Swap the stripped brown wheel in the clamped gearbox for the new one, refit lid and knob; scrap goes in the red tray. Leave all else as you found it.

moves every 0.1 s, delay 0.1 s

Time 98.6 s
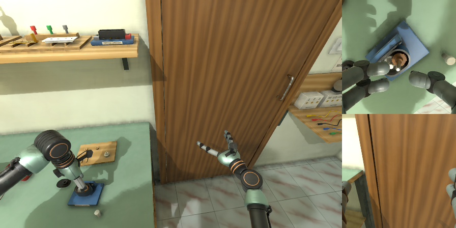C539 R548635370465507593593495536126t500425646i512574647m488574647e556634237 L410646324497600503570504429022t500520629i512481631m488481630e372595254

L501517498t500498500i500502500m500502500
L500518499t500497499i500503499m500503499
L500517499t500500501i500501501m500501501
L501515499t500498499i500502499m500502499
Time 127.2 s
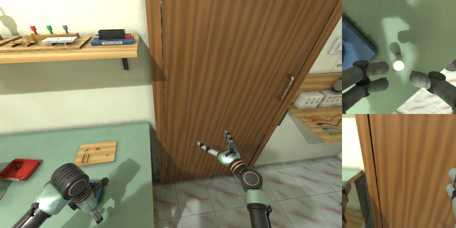C539 R548635370465507593593495536126t500425646i512574647m488574647e556634237 L427661304497600503570504429024t500521630i512480631m488480631e388616236

L500519500500500500500
L500510499
L501503499
hold
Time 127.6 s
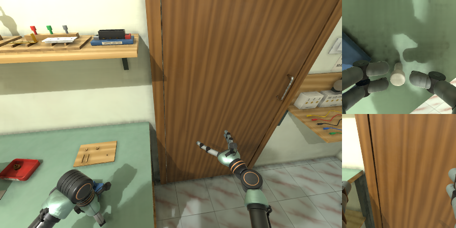C539 R548635370465507593593495536126t500425646i512574647m488574647e556634237 L427668305497600503570504429024t500521630i512480631m488480631e394621233

hold
Lt500494500i500504500m500505499
Li500505500m500506499
Li500505500
Lt500497500i500505500m500505500
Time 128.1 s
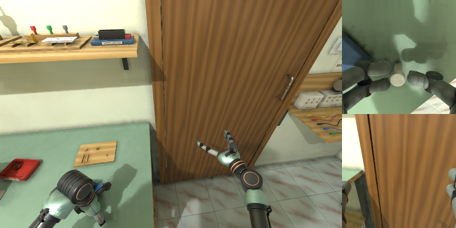C539 R548635370465507593593495536126t500425646i512574647m488574647e556634237 L427668305497600503570504429017t500517630i512483631m488483631e395621232

Lt500498500i500505500m500505500
Lt500497500i500505500m500505500
Lt500502500i500505500m500499500
Li500505500
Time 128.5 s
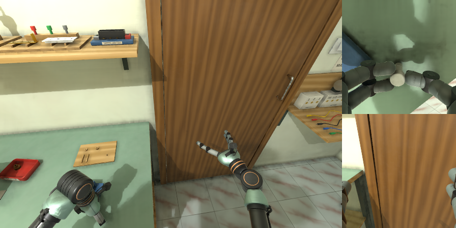C539 R548635370465507593593495536126t500425646i512574647m488574647e556634237 L427668305497600503570504429009t500515630i512488631m488488631e395621232

Lt500498498i500500499m500502499
Lt500495498i500500499m500504499
L500497499
L496485503t500497499
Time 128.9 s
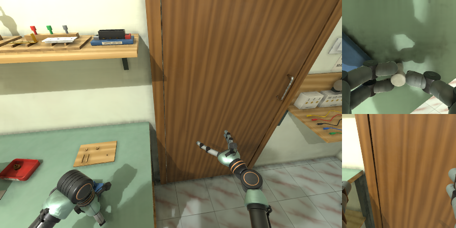C539 R548635370465507593593495536126t500425646i512574647m488574647e556634237 L427668305497600503570504429009t500515629i512490631m488488631e395621232

L491472509i500502499
L484462518t500497499m500504498
L478458525
L474457529t500496498i500503498m500505498
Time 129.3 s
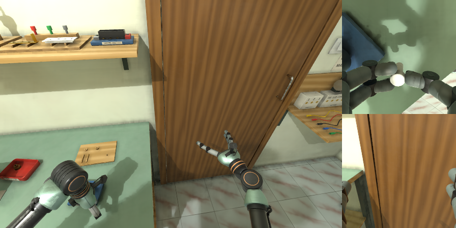C539 R548635370465507593593495536126t500425646i512574647m488574647e556634237 L424658309497600503570504429008t500514629i512490631m488488631e384613241

L473462529
L476472527
L481485521t500495498i500503499
L489493511
